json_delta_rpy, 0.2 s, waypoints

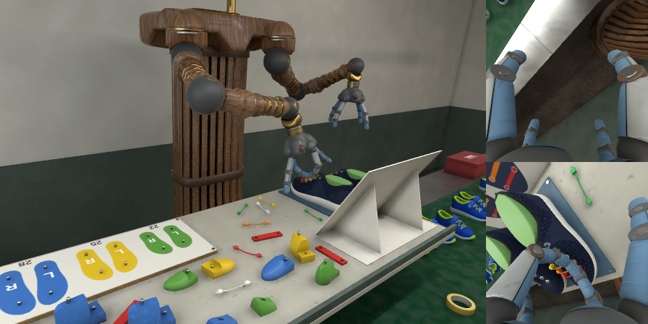R 503 62 96, 29 24 -93, -95 -4 -31, 0, tips 0 -6 163, 137 0 164, 0 9 163, -139 0 164. L 267 605 220, 0 0 -100, 0 -100 0, 195, tips 0 110 179, 110 0 179, 0 -110 179, -110 0 179. Base. Camera 1336 -947 557, -74 60 -31, 62 79 4

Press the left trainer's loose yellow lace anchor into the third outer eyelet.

{"right": {"position": {"x": 1.4, "y": 1.3, "z": -3.6}, "thumb": {"thumb_x": 0.0, "thumb_y": -2.5, "thumb_z": -1.5}, "index": {"index_x": 3.0, "index_y": 0.0, "index_z": -2.0}, "middle": {"middle_x": -0.5, "middle_y": -0.5, "middle_z": -3.0}, "ring": {"ring_x": -5.4, "ring_y": 0.0, "ring_z": -5.0}}, "left": {"position": {"x": -0.2, "y": -0.1, "z": 0.0}}, "base": {"forward": 0.1, "left": 0.0, "turn_left": 0.0}}
